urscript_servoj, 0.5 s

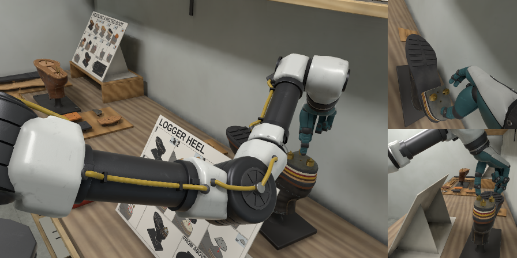R joints 42 53 70 45 -81 -5, 512 -623 265, -1 0 -100, 98 -21 -1, 59, tips 15 5 124, 24 79 126, 6 79 125, -10 40 67, -22 39 60. Torso joints 405. Base. Camera -270 -427 658, 89 9 -44, 12 -99 4
servoj([0.7304, 0.9199, 1.2195, 0.7916, -1.4152, -0.0950])
rq_move(99)
set_thumb([0.015, 0.005, 0.124])
set_index([0.024, 0.079, 0.126])
set_middle([0.006, 0.079, 0.125])
set_ring([-0.010, 0.040, 0.067])
set_little([-0.022, 0.039, 0.060])
set_torso([0.405])
set_base([0.000, 0.000, 0.0000])

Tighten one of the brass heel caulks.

servoj([0.9742, 0.8607, 0.8510, 0.9056, -1.4609, -0.6902])
rq_move(178)
set_thumb([0.015, 0.022, 0.124])
set_index([0.024, 0.068, 0.126])
set_middle([0.006, 0.068, 0.125])
set_ring([-0.010, 0.040, 0.066])
set_little([-0.021, 0.039, 0.059])
set_base([0.000, 0.000, -0.0002])
